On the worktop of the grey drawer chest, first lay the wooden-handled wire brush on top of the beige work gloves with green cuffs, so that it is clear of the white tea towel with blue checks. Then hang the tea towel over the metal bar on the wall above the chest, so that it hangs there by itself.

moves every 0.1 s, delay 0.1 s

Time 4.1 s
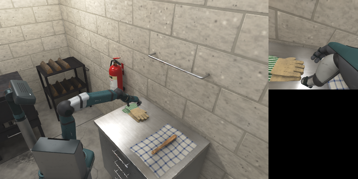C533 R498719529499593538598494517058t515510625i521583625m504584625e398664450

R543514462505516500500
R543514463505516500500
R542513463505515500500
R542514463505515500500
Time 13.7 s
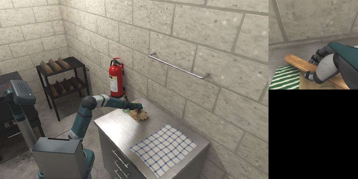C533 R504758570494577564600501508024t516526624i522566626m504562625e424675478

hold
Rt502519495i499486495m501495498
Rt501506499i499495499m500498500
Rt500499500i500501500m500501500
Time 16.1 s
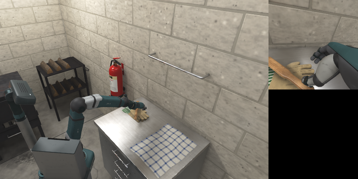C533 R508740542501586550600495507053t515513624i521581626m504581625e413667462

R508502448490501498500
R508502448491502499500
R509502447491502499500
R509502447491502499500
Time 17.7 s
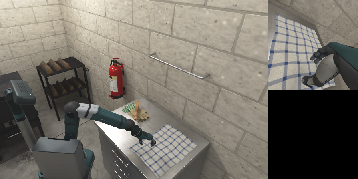C533 R520752457502600504600498498053t515513624i521581626m504581625e408665449

R503534483497500501500
R502528488498500500500
R501521491
R500512495499500500500
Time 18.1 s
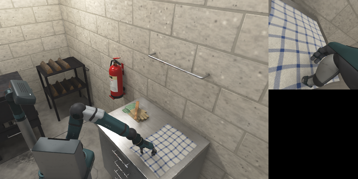C533 R521766451500600500600500498053t515513624i521581626m504581625e416667448

hold
hold
hold
R500500500
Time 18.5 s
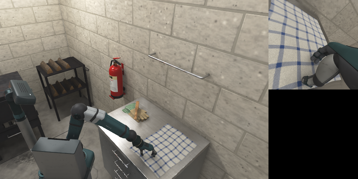C533 R521768450500600500600500498053t515513624i521581626m504581625e418667448

R500501500
R500503500
R500503500
R500503500
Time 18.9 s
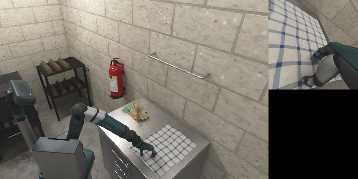C533 R521769450500600500600500498053t515513624i521581626m504581625e418667448

R500503500
R500503500
R500504500
hold
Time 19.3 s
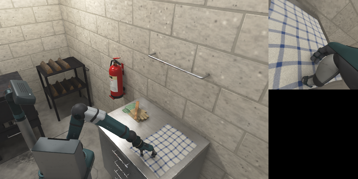C533 R521769450501600500600499498053t515512624i521580626m504581625e419668448

hold
Rt500505500i500495499m500495500
hold
Rt500505500i500495500
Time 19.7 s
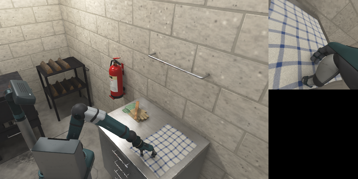C533 R521769450501600500600499498050t515513624i521578625m504578625e419668448

Rt500505500i500496500m500496500
Ri500496500m500496500
Rt500499500i500496500m500496500
Rt500499500i500496500m500496500
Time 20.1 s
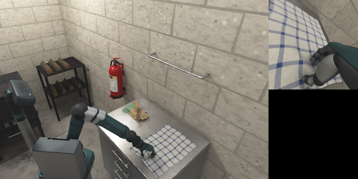C533 R521769450500600500600500498043t515516624i521573625m504573625e419668448

Ri500496500m500496500
Ri500496500m500496500
Ri500496500m500496500
Ri500496500m500496500
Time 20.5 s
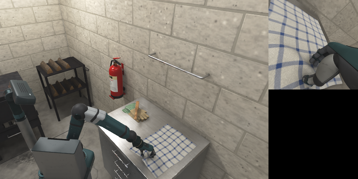C533 R521769450500600500600500498039t515515624i521569625m504569625e419668448

Rm500496500
Ri500496500m500496500
Rm500496500
Ri500497500m500496500
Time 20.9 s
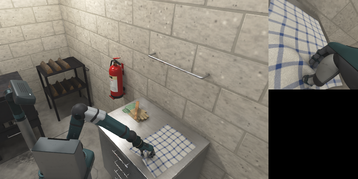C533 R521769450500600500600500498034t515515624i521565625m504564625e419668448

Ri500497500m500496500
Ri500497500m500496500
Ri500497500m500496500
Ri500497500m500496500
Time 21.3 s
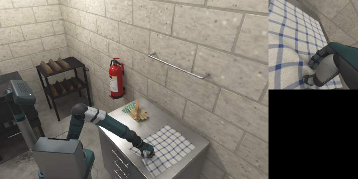C533 R521769450500600500600500498030t515515624i521561625m504559625e419668448

Ri500497500m500496500
Ri500497500m500496500
Ri500502500m500496500
Rm500496500
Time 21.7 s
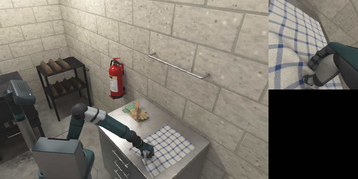C533 R521769450500600500600500498025t515516624i521557625m504554625e419668448

R499503500m500496501
Ri500503501m500496500
Rm500496500
Rt500511499i500498499m500499499
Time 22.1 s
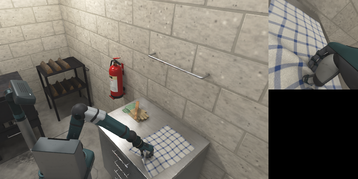C533 R521769450500600500600500498024t515516624i521560625m504549625e419668448

Rt502525496i499489496m500495497
Rt503536490i499482493m501491495
Rt503532489i499482492m501490495
Rt502522491i499486494m501491496
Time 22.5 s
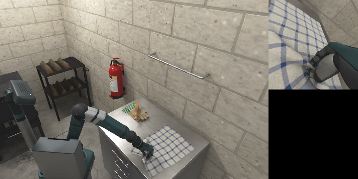C533 R521770450500600500600500498000t516536621i520550622m505545623e419668448

Rm500490496
Rt502523490i499484493
Rt502525489i496485493
Rt502526489i496484493m501492495
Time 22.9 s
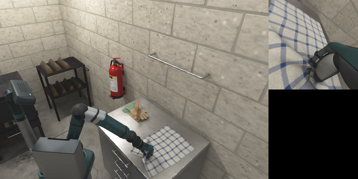C533 R521769450500600500600500498000t516536622i522549623m505543624e419668448

Rt503527488i498482492
hold
R500499500t503528487i498481491
R500496501e501494500
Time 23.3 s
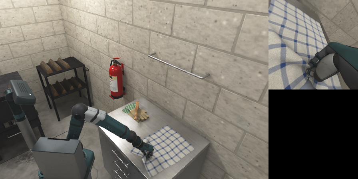C533 R521769450500600500600500498000t516535623i521548624m504543623e419668448

R500492501t503529487i498481490e502489500
R500488500i498481490e501486500
R499485500e500484500
R500481500t503530486i498480489e500481500
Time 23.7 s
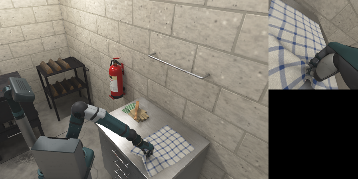C533 R521765450500600500600500498000t516535623i521548624m504543624e419664448

R500478500e500479500
R500476500e498478500
R500474500e497478500
R500475500e498479500
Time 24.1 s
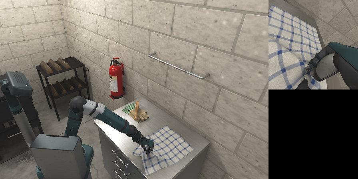C533 R521755450500600500600500498000t516535623i521548624m504543624e419655448

R500479500e500479500
R500479500e500479500
R500479500e500479500
R500478500e500479500
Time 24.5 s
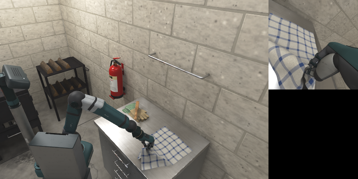C533 R521747450500600500600500498000t516535623i521548624m504543624e418646448

R500478500e500479500
R500480500e501479500
R500479500e501479500
R500479500e501479500
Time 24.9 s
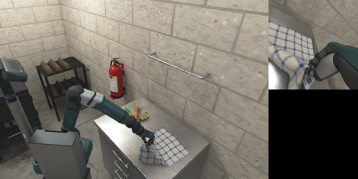C533 R521737450500600500600500498000t516535623i521548624m504543624e418637448

R500478500e500479500
R500480500e500479500
R500480500e501479500
R500478500e500479500
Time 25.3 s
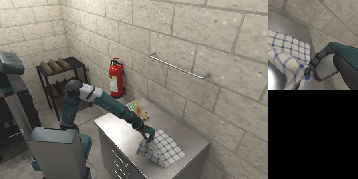C533 R521727450500600500600500498000t516535623i521548624m504543624e418628448

R500478500e500479500
R500479500e500479500
R500480500e501479500
R500479500e500479500
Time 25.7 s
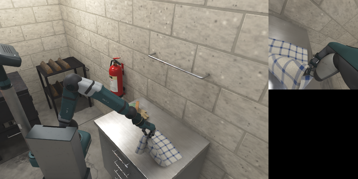C533 R521718450500600500600500498000t516535623i521548624m504543624e418619448

R500479500e500479500
R500479500e500479500
R500478500e500479500
R500479500e500479500
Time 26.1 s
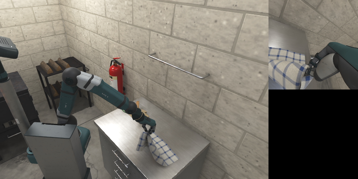C533 R521709450500600500600500498000t516535623i521548624m504543624e418610448

R500479500e500479500
R500480500e500479500
R500479500e500479500
R500479500e500479500
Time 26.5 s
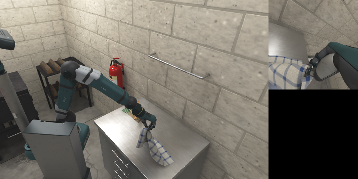C533 R521700450500600500600500498000t516535623i521548624m504543624e418601448

R500478500e500479500
R500479500e500479500
R500480500e500479500
R500479500e500479500
